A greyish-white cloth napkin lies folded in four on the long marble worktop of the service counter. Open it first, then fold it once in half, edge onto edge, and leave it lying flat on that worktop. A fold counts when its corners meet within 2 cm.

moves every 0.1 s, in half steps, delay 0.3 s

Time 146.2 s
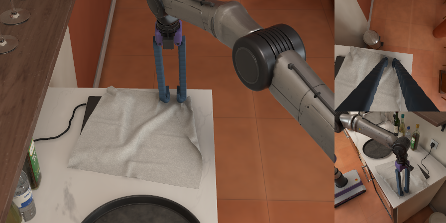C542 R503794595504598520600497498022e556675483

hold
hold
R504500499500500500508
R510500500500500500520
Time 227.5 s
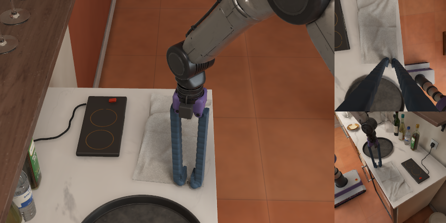C542 R515795504500600500597500474014e561610446

hold
hold
hold
hold
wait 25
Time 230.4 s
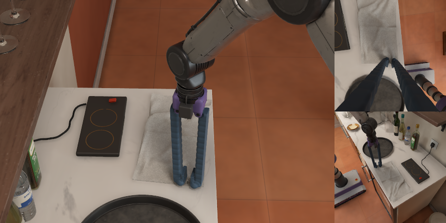C542 R515795504500600500597500474014e561610446

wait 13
R502498499500500500493
R503498500500500500493
R501498502500500500495
hold
hold
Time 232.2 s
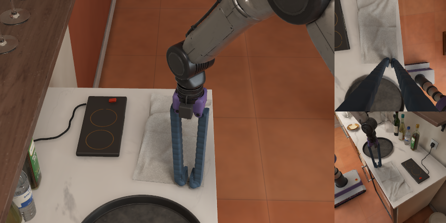C542 R515795504500600500597500474005e561610446

hold
hold
hold
hold
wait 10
